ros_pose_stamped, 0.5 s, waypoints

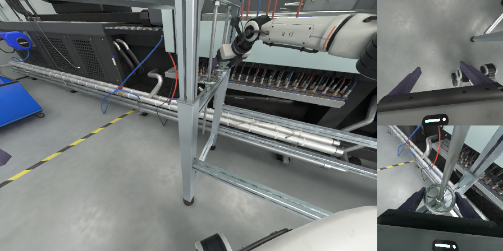R 743 -397 801, 74 1 -68, 2 -100 1, 95. L 416 348 789, 0 0 -100, 0 -100 0, 128. Camera 150 -28 1001, 72 -25 -65, -33 -94 0
right_pose: {position: {x: 0.7426, y: -0.3970, z: 0.8015}, orientation: {x: 0.915, y: 0.010, z: 0.403, w: 0.000}}
right_gripper: {position: 0.0947}
left_pose: {position: {x: 0.4156, y: 0.3482, z: 0.7887}, orientation: {x: 1.000, y: 0.000, z: 0.000, w: 0.000}}
left_gripper: {position: 0.1280}

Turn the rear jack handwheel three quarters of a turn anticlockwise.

right_pose: {position: {x: 0.7407, y: -0.3901, z: 0.7995}, orientation: {x: 0.884, y: 0.238, z: 0.389, w: -0.104}}
right_gripper: {position: 0.0859}
left_pose: {position: {x: 0.4160, y: 0.3480, z: 0.7877}, orientation: {x: 1.000, y: 0.000, z: 0.000, w: 0.000}}
